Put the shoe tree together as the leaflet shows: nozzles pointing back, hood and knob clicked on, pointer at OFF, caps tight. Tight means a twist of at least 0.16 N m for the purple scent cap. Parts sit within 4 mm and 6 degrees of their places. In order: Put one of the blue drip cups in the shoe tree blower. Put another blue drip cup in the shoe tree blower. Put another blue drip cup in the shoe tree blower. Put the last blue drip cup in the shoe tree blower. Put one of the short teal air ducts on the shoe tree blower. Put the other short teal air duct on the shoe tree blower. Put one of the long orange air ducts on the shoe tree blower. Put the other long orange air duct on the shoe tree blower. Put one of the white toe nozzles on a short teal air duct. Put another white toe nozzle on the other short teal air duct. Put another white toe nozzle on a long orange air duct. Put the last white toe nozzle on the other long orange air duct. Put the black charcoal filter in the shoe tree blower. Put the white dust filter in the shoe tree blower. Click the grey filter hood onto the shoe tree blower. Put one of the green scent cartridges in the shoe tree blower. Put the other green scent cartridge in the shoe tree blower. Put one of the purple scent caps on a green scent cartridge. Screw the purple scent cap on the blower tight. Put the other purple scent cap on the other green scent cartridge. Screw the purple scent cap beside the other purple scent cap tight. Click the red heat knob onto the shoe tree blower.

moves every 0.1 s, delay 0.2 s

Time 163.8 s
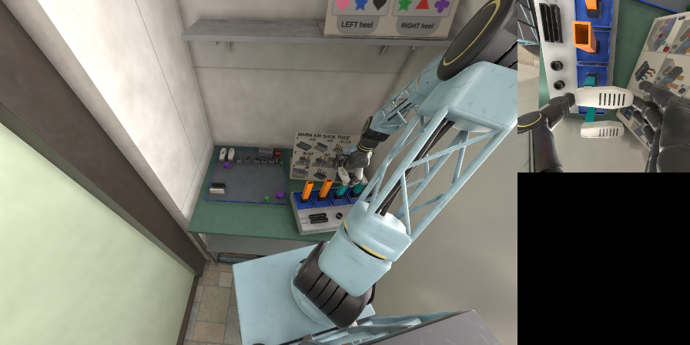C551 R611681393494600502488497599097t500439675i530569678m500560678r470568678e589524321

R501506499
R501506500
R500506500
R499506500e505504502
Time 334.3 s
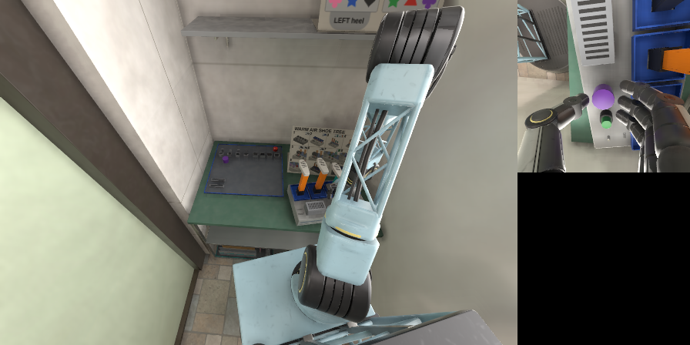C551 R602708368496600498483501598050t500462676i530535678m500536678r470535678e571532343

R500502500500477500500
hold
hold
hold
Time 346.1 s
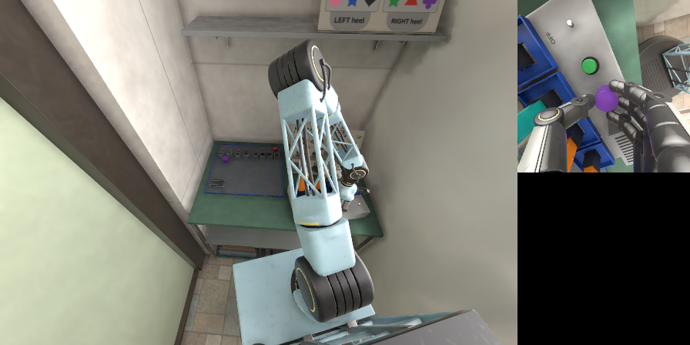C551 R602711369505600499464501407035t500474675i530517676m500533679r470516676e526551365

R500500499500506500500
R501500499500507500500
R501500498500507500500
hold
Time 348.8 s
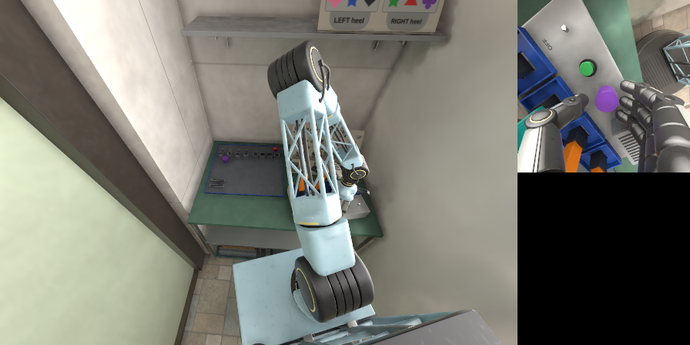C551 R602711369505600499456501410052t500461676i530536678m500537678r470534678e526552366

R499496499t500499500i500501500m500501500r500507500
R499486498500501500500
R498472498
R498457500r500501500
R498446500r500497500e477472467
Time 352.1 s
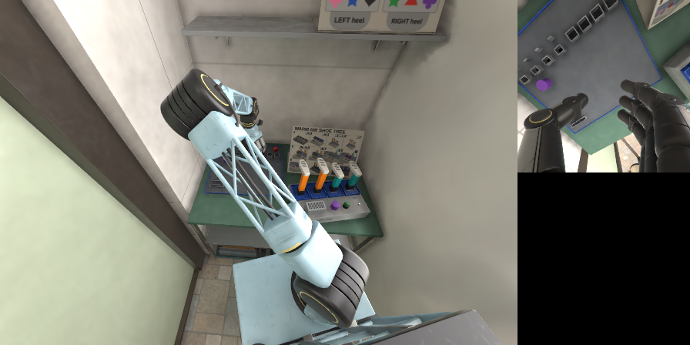C551 R487687440505600501578497437054t500461676i530537678m500538678r470538678e467562341

R451532533500482501500
R450533532501482501500e491546522
R449533532501484501500e492549521
R450533530501487501500
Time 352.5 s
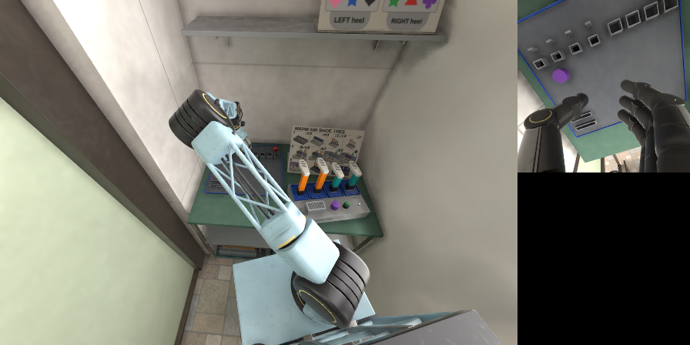C551 R467700453505600502591496459054t500461676i530537678m500538678r470538678e464579351

R457533529501491501500
R468535525501495501500
R481533516
R492528508501499501500
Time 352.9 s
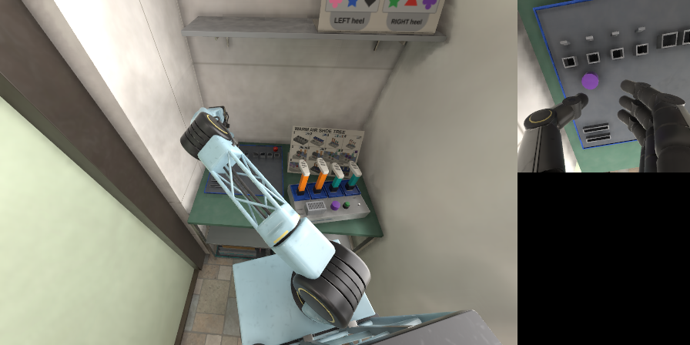C551 R448713465505600502597496475054t500461676i530537678m500538678r470538678e463601360

R499516502
hold
hold
hold
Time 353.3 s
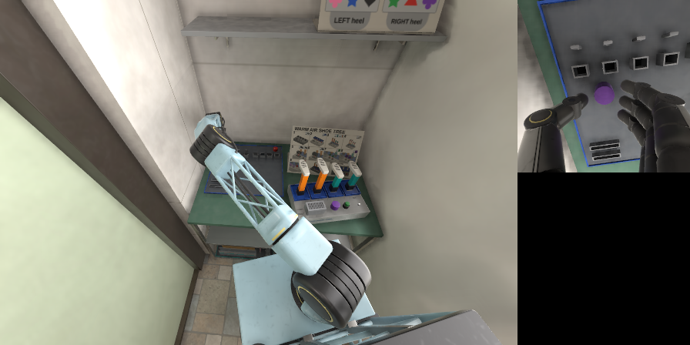C551 R445723468505600503597496476054t500461676i530537678m500538678r470538678e464607362

hold
hold
R501502499
R502504498501499501500
R502505498
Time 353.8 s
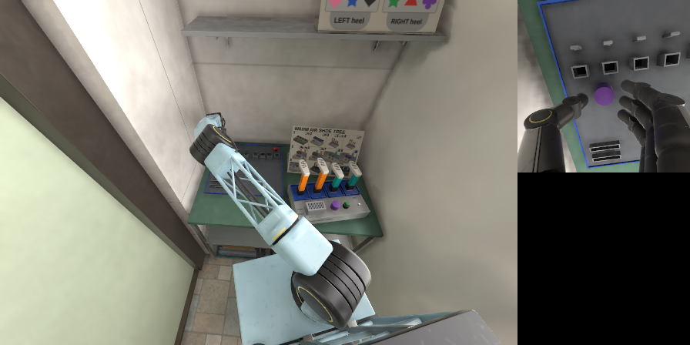C551 R445722468504600503597497476054t500461676i530537678m500538678r470538678e464607362

R501505499
R500506500
R500507500
R500506500
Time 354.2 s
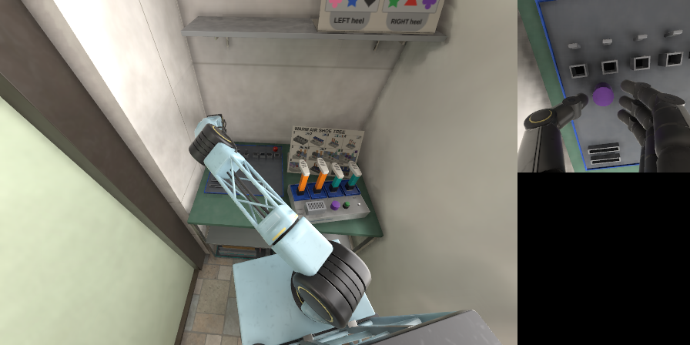C551 R445725467503600504597498477054t500461676i530537678m500538678r470538678e464607362

R500506499
R500506500
R500504500
hold
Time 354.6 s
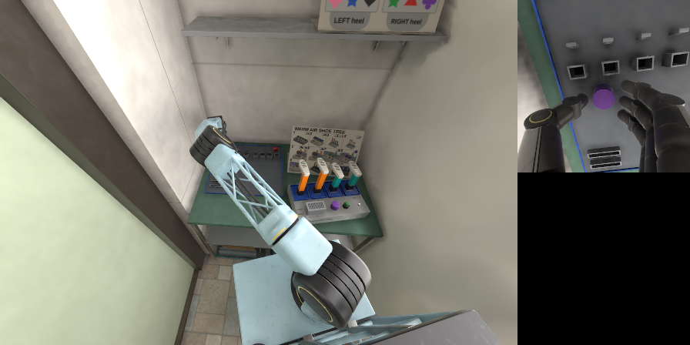C551 R445727467504600504597497477054t500461676i530537678m500538678r470538678e464609362

hold
Ri500499500m500499500
Rt500503500i500496500m500496500r500496500
Rt500507500i500495500m500492500r500493500
Rt500510500i500495500m500495500r500490500
Rt500505500i500495500m500495500r500495500
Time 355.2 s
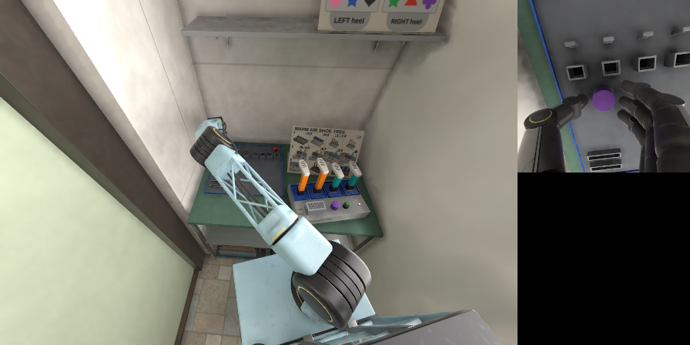C551 R445728467504600504597498477050t500462676i530535678m500536678r470536678e464609362

Rt500505500i500495500m500495500r500495500
Rt500504499i500498499m500497499r500499499
Rt500512496i500495498m500494498r500495498
Rt500517494i500493498m500491497r500493498
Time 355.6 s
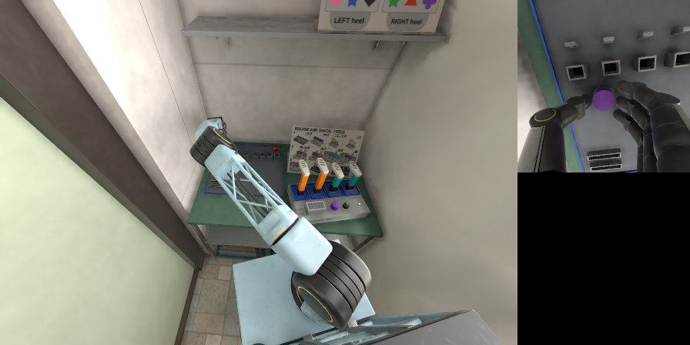C551 R445728467504600504597498477039t500468676i530529678m500530679r470528678e464609362

Rt500515496
Rm500486497r500495500
Rt500509498i500498500m500484497
Rt500507498m500486497
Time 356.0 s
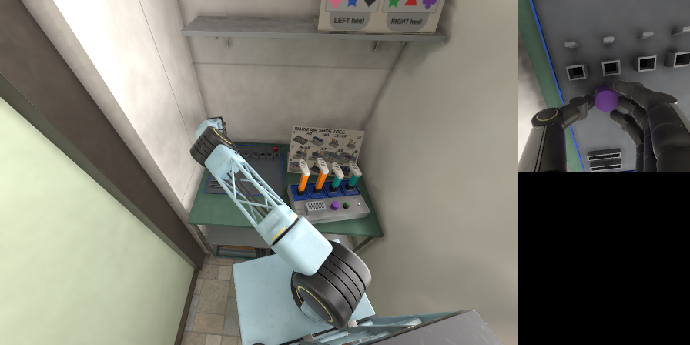C551 R445728467504600504597498477036t500475674i530523676m500534678r470522676e464609362

Rt500505499m500487498r500500501
R501498500t500503500i500502501m500489498r500503501
R501488500t500502500i500503501m500490498
R501474500t500501500i500504501m500491498r500503500
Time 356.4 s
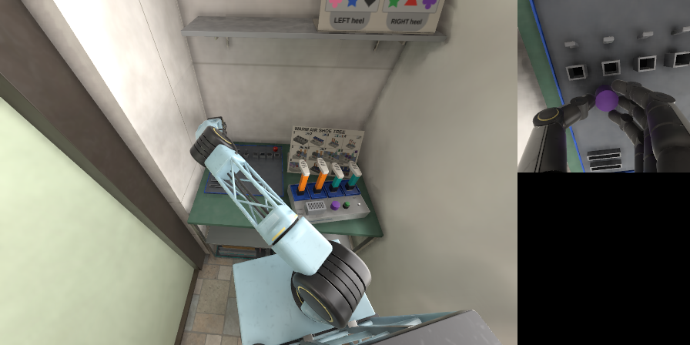C551 R445728467504600504597497477037t500474675i530521676m500534679r470520677e464609362

R500455500t500501500r500503501
R501444500t500501500i500503501m500493499
R500435500t500501500r500502501e500466489
R501432498499499500500
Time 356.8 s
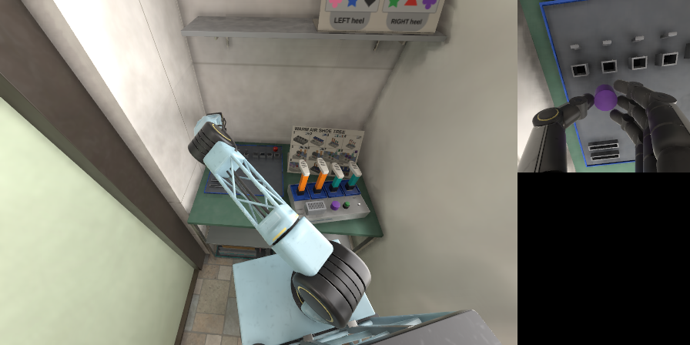C551 R446716467503600505597498477038t500471676i530525677m500532679r470524678e464598360

R503431497499496500500r500501500
R511432496499493499500t500502499m500495499
R523438489499489499500r500501500
R534447480499485500500t500502499i500501500
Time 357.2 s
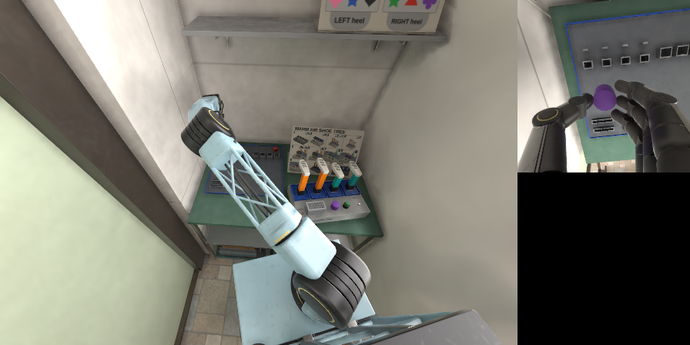C551 R447688467503600505598498480038t500470676i530526678m500531679r470525678e466582355

R544461473500482500500t500503499m500494499
R552473470500481499500t500504499i500499500r500499500
R556481468499480499500t500506498m500494498r500499499e521452476
R558483467499480499500i500498499
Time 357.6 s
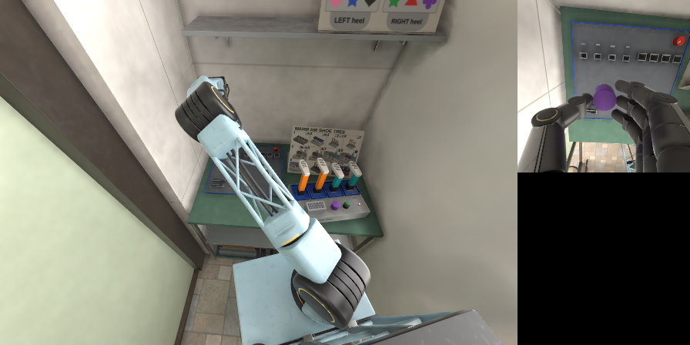C551 R458670460502600505600498498038t500470676i530527678m500531679r470526678e471565348

R560483468499479499500m500493498r500499499
R561483468499479499500r500499500
R561483468499480499500t500506499i500499500m500491498
R561485467499480499500t500507498r500498500
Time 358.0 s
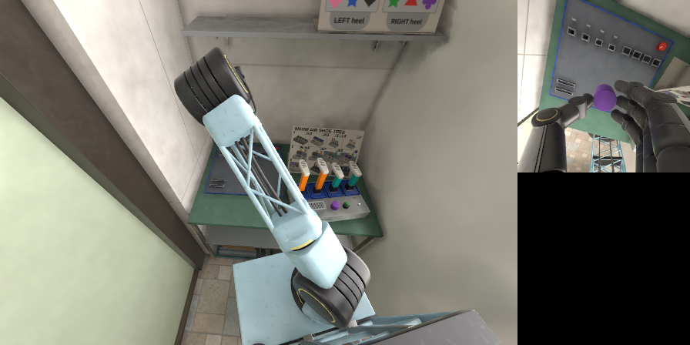C551 R481663447501600506596498527037t500471676i530525677m500531678r470525677e481545338

R561488466499480499500
R563491466499480500500r500499500
R561491466499480500500t500506499m500492498
R560491468499480499500t500505499r500501500
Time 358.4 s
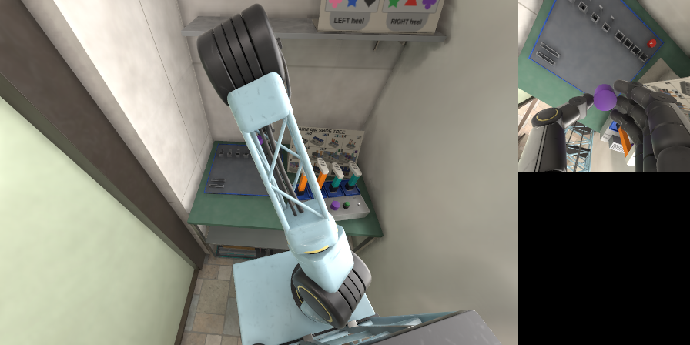C551 R508657432499600506583497556037t500471675i530524677m500531678r470523677e502527328

R560494470500480499500e534481484
R561497470499480499500t500504499i500501500m500493498
R561499466499480500500
R560500463499480500500
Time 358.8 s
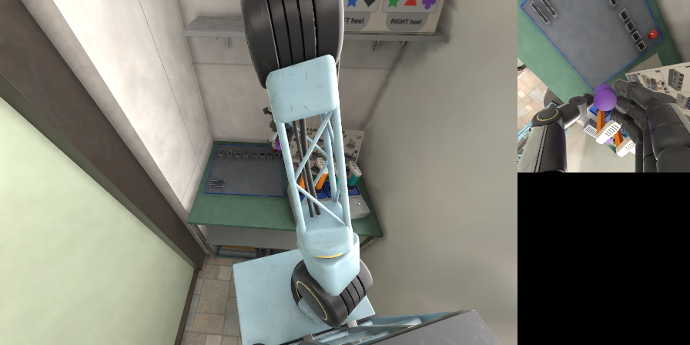C551 R533654419498600506564497577037t500471676i530524677m500531678r470524677e518518321

R559503463500480500500m500492498
R559505465500480499500
R560507466499480499500
R560508466499480499500
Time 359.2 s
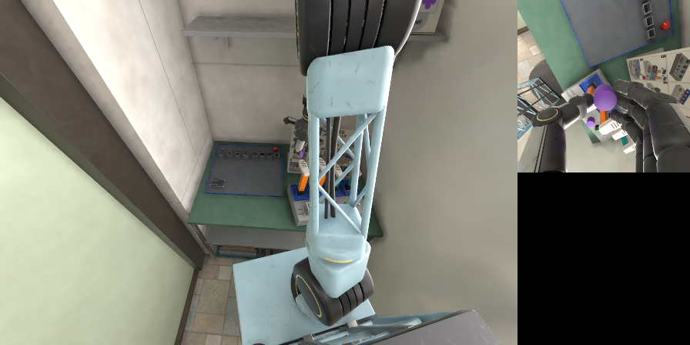C551 R554654406496600505543497590037t500471676i530525677m500531678r470524677e529514316

R560508467499480499500
R559507467500480499500
R560507468500480500500
R560508470500480500500
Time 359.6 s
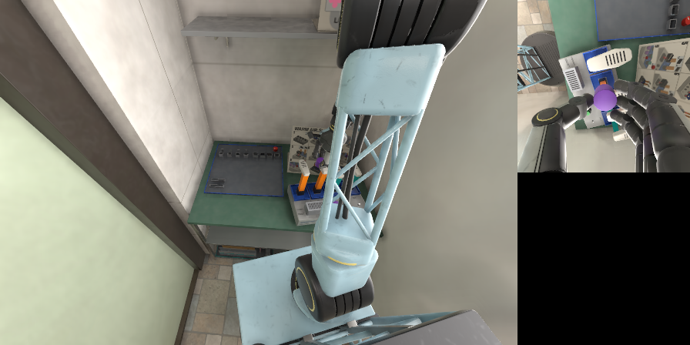C551 R581658391496600503512497599037t500471676i530525677m500531678r470524677e543511313

R558515471499481499500
R554523472499483499500e523509519
R547535475499486499500
R539547481500489499500
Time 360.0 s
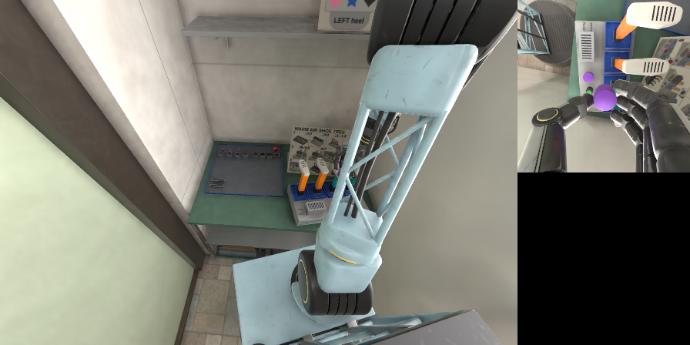C551 R604663378494600502485497599037t500471676i530525677m500531678r470524677e554513317

R523558488500492499500
R509563493
R501562497
R499557498
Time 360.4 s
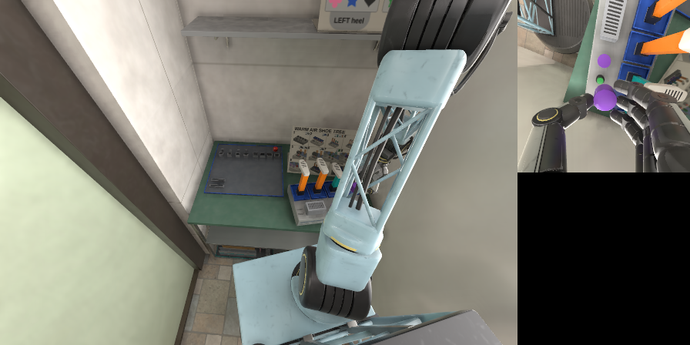C551 R618682371494600501471498596037t500471676i530525677m500531678r470524677e566523332

R500544499
R499529499e516517515
R499514500e507508508
hold
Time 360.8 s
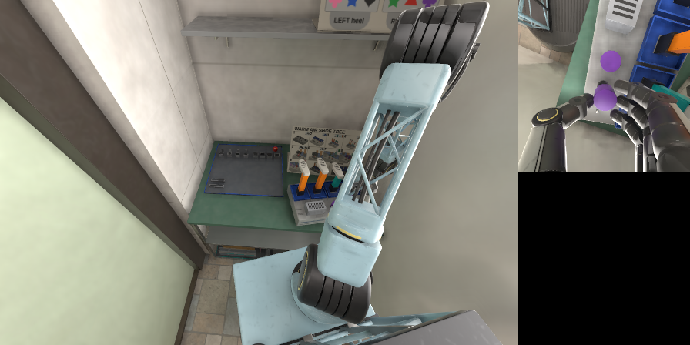C551 R618703370495600500471498596037t500471676i530525677m500531678r470524677e576532342

hold
hold
hold
R500500501500499500500
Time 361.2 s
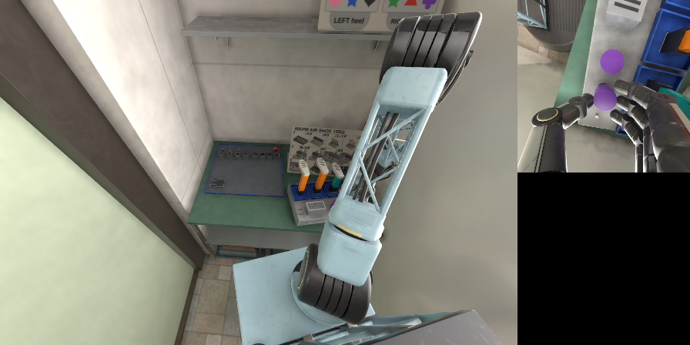C551 R618706370495600501471498596037t500471676i530525677m500531678r470524677e577533343

hold
hold
hold
R500501499
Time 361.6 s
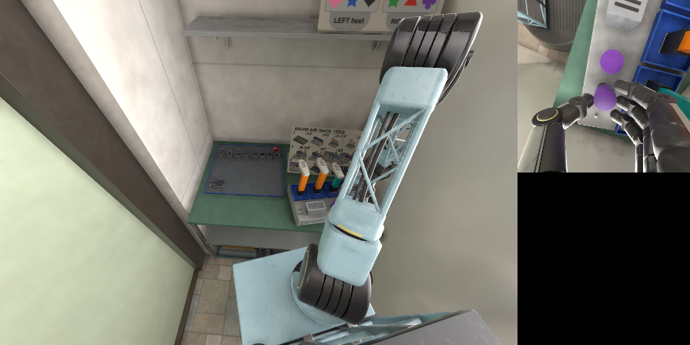C551 R618706370495600501470498595037t500471676i530525677m500531678r470524677e577533343

R500503499
R501505498
R501506499
R500506499
R499505499
